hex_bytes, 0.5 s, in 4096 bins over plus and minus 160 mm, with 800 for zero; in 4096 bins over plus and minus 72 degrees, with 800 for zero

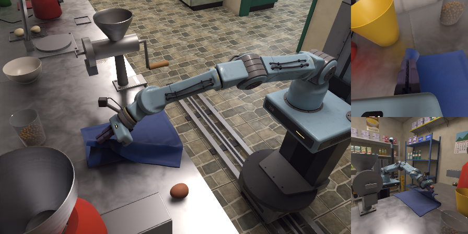R -231 620 586, -80 47 -37, -41 0 91, 3. Base. Camera 711, 0 67 74, 100 0 0

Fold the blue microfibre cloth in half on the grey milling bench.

61ACBE938800800800FFF800800800
